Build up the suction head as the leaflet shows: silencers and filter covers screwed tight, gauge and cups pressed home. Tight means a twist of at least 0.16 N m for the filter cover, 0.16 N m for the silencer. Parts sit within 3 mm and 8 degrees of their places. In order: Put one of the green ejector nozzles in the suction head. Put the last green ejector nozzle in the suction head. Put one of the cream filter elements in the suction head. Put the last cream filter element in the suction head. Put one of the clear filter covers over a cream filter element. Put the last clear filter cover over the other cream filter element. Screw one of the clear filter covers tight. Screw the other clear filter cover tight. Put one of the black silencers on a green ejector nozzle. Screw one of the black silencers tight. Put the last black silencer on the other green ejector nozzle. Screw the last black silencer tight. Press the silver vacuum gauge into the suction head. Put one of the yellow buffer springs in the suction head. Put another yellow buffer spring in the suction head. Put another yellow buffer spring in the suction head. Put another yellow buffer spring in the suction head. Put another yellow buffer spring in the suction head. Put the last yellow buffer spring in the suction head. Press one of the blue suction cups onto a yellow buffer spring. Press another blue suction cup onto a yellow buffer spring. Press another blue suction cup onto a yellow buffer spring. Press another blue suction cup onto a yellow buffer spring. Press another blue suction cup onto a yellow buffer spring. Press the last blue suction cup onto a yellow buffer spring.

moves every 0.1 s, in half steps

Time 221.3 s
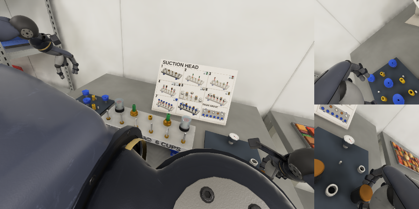C534 R596611313500600500564500577036t515521624i524572625m506573625r490540567l478539559e579547215 L399572408500600500467500406054t515488624i524418625m506419625r490460566l478461559e329529332

Rt500503500i500496500m500496500
Rt500503500i500499500m500496500
Rt500499500i500501500m500496500
Rt500503500i500498500m500499500r500500499
Rt501512498i499494499m500496499r500500497l501500498
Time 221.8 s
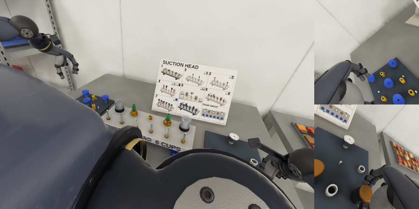C534 R596611313500600500564500577034t515521624i524571625m506569625r490540567l478539559e579547215 L399572408500600500467500406054t515488624i524418625m506419625r490460566l478461559e329529332

Rt501516497i499493499m500495498
Rt501512497i499495499m500496498r500500497l501501497
R500498500t501513497i499493499m500494498r500500497
R500488500i499493498r500500497l501500498
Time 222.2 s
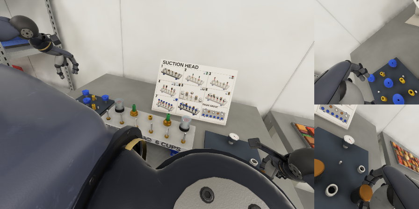C534 R596611313500600500564500577031t515524624i523570625m506570625r490540563l479540556e579547215 L399572408500600500467500406054t515488624i524418625m506419625r490460566l478461559e329529332

R498476501r500500497l500500498
R499460503t501513497r500500497l500500498
R498450501l500500498
R500456500t501514497i499492499r500501497l500501498
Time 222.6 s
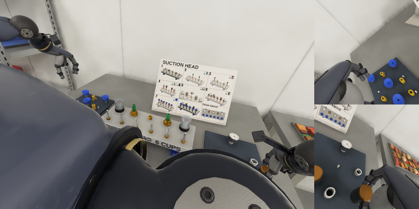C534 R596603314500600500564500577031t515524624i523570625m506569625r491540559l479540554e578547214 L399572408500600500467500406054t515488624i524418625m506419625r490460566l478461559e329529332

R500470500m500493498l500501498
R500484500t501515496
Ri499492498r499501499l500501499
Rt501516496l500501499
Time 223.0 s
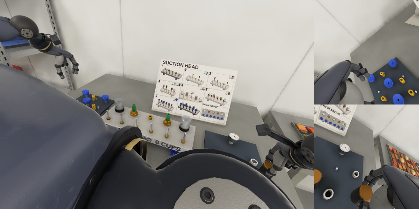C534 R596599314500600500564500577031t515524624i523570626m506569625r491541557l479541552e578547214 L399572408500600500467500406054t515488624i524418625m506419625r490460566l478461559e329529332

Rr499501499
Ri499491498m500492497r500502499
Rt501517496
R503500501
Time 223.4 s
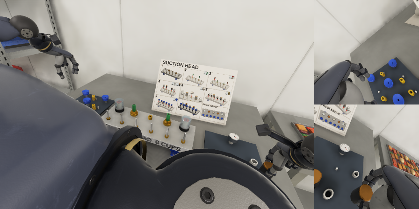C534 R596599314500600500564500577031t515524624i523570625m507569625r490543556l478542551e578547214 L399572408500600500467500406054t515488624i524418625m506419625r490460566l478461559e329529332

hold
R501500502t501518495
hold
hold
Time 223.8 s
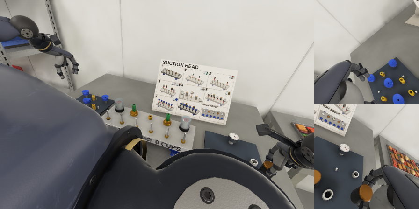C534 R596599314500600500564500577030t515524624i523570625m507569625r490543556l478542551e578547214 L399572408500600500467500406054t515488624i524418625m506419625r490460566l478461559e329529332

hold
R489488506502498499500
R475478512
R451470531500494500500
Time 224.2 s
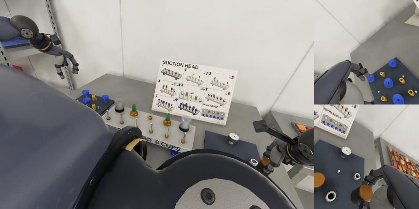C534 R593596316500600501563500578030t515524624i523570625m507569625r490543556l478542551e578547215 L399572407500600500467500406054t515488624i524418625m506419625r490460566l478461559e329529332

R427468547500490500500
R415472555500488500500
R412474554500488500500
R410474552498490501500
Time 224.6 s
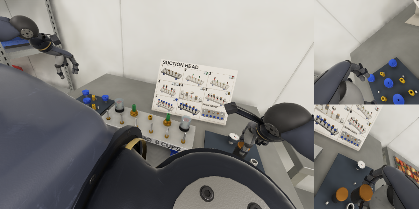C534 R574590328500600500556499583030t515524624i523570625m507569625r490543556l478542551e585541227 L399572408500600500467500406054t515488624i524418625m506419625r490460566l478461559e329529332

R409474549498490501500
R409478550500488500500e520454594
R410482552500488500500e515448604
R412480554500488500500e506446609
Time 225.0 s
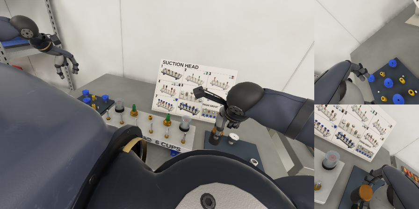C534 R555585339501600500548500588030t515524624i523570625m507569625r490543556l478542551e590531249 L399572407500600500467500406054t515488624i524418625m506419625r490460566l478461559e329528332

R414482553500488500500
R412482554501488502500
R410486554501488502500
R411486556500488500500e471460610 L500500500
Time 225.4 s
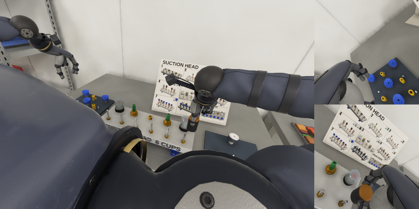C534 R535582351500600500540500592030t515524624i523570625m507569625r490543556l478542551e588522273 L399572408500600500467500406054t515488624i524418625m506419625r490460566l478461559e329529332

R414486557500488500500e461460605
R413486556501488502500e450470600
R410486554501488502500e448474593
R410486554500490500500
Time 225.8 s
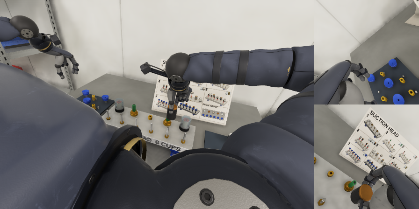C534 R516579363500600499532500595030t515524624i523570625m507569625r490543556l478542551e578514296 L399572408500600500467500406054t515488624i524418625m506419625r490460566l478461559e329529332

R409488557502490499500
R409490557503488501500
R409492557501488502500e430492571
R411494556500488500500e427492566
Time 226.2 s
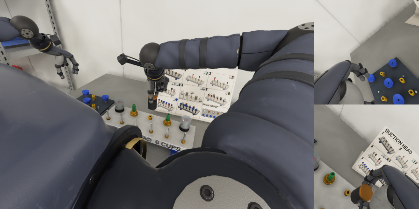C534 R499577374500600499525501597030t515524624i523570625m507569625r490543556l478542551e563512314 L399572408500600500467500406054t515488624i524418625m506419625r490460566l478461559e329529332

R412496554502488499500e427498559
R415502551503488501500e429508554
R424510544501490502500e435512546
R450518529
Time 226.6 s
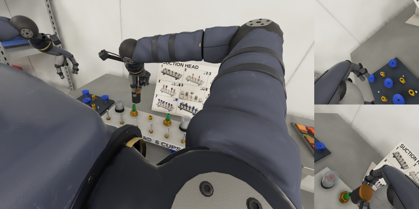C534 R479579386500600499516501599030t515524624i523570625m507569625r490543556l478542551e548513326 L399572408500600500467500406054t515488624i524418625m506419625r490460566l478461559e329528332

R477522512502498499500
R495518504
R502512499
R504508499
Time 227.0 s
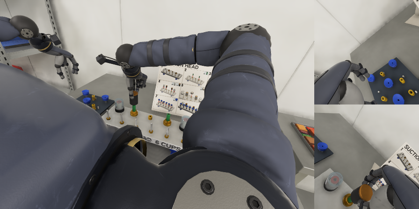C534 R477582387501600500516500599030t515524624i523570625m507569625r490543556l478542551e545515328 L399572408500600500467500406054t515488624i524418625m506419625r490460566l478461559e329529332

R502506499
hold
Rt502517495i499490497m499491497
hold
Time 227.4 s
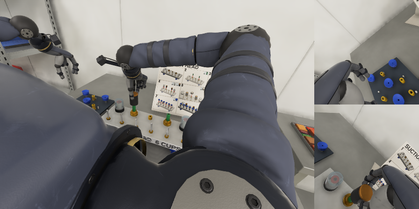C534 R477583387500600500516500599030t515524624i524570625m506569625r490543556l478542551e545515328 L399572408500600500467500406054t515488624i524418625m506419625r490460566l478461559e329529332

hold
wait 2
R499498498
hold
hold
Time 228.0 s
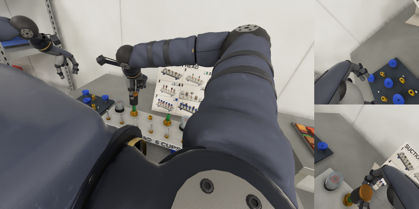C534 R477583387500600500516500599030t515524624i524569625m506569625r490543556l478542551e545515328 L399572408500600500467500406054t515488624i524418625m506419625r490460566l478461559e329529332

hold
R499502498
R501506497
R502520499
R500532500
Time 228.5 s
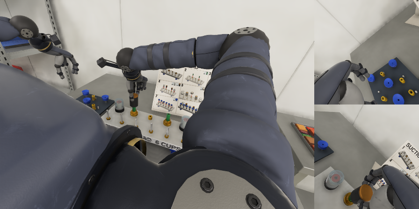C534 R478586387500600500516500599030t515524624i524569625m506569625r490543556l478542551e545517328 L399572408500600500467500406054t515488624i524418625m506419625r490460566l478461559e329529332

R498534501
R500530500
R503520501
R502510499
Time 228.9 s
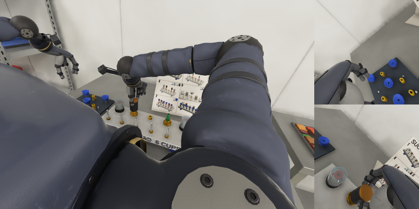C534 R477591387500600500516500599030t515524624i524569625m506569625r490543556l478542551e545520330 L399572408500600500467500406054t515488624i524418625m506419625r490460566l478461559e329529332

hold
R499502498
hold
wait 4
R501500502
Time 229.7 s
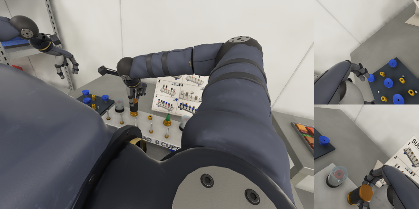C534 R477592387500600500516500599030t515524624i524569625m506569625r490543556l478542551e545521330 L399572408500600500467500406054t515488624i524418625m506419625r490460566l478461559e329529332

R501504502
R500506500
R500506500e498498501
R499508498e498498501
